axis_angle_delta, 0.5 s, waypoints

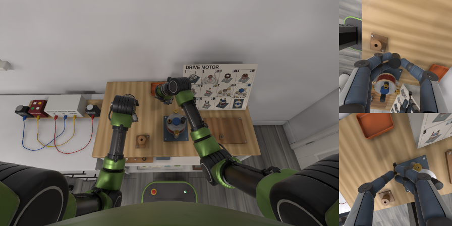R 576 27 1045, 21 0 -98, -25 -97 -5, 0, tips 0 -10 145, 12 8 147, -12 5 146. L 481 185 1048, 0 0 -100, 98 18 0, 16, tips 0 17 144, 12 -15 146, -12 -16 146. Base. Head 0 62. Camera 98 1 1803, 47 0 -88, 0 -100 0

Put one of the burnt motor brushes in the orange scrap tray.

right position: 10.1 0.9 -3.1; rotation: -0.07 -0.97 0.22 15.9; thumb: 0.0 0.5 -0.2; index: 0.0 -0.6 -0.2; middle: 0.0 -0.1 -0.1
left position: 0.0 -0.1 0.0; rotation: 0.24 -0.19 0.95 0.9; gripper: 0.1; thumb: 0.0 -2.6 -1.2; index: 0.0 2.5 -1.3; middle: 0.0 2.5 -1.3
base: 0.0 0.0 0.0
head: 0.2 0.0
